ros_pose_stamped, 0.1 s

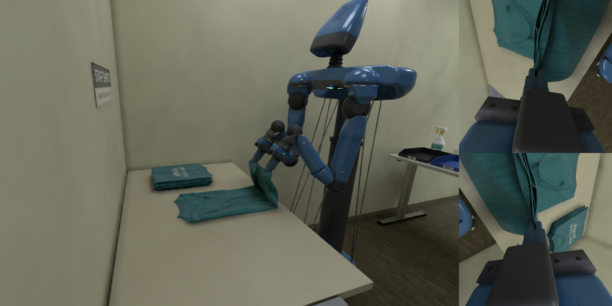R 417 -77 187, 57 0 -82, 82 -1 57, 4. L 416 76 186, 57 0 -82, -82 0 -57, 5. Base. Camera 964 1028 571, -33 -91 -27, -94 33 3
right_pose: {position: {x: 0.4168, y: -0.0767, z: 0.1867}, orientation: {x: 0.676, y: 0.672, z: 0.213, w: 0.212}}
right_gripper: {position: 0.0040}
left_pose: {position: {x: 0.4162, y: 0.0756, z: 0.1865}, orientation: {x: -0.673, y: 0.677, z: -0.212, w: 0.212}}
left_gripper: {position: 0.0053}
base: {forward: 0.0000, left: 0.0000, turn_left: 0.000}

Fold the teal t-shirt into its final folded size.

right_pose: {position: {x: 0.4170, y: -0.0765, z: 0.1868}, orientation: {x: 0.676, y: 0.672, z: 0.214, w: 0.213}}
right_gripper: {position: 0.0014}
left_pose: {position: {x: 0.4163, y: 0.0758, z: 0.1865}, orientation: {x: -0.673, y: 0.676, z: -0.212, w: 0.212}}
left_gripper: {position: 0.0070}
base: {forward: 0.0369, left: -0.0012, turn_left: 0.000}
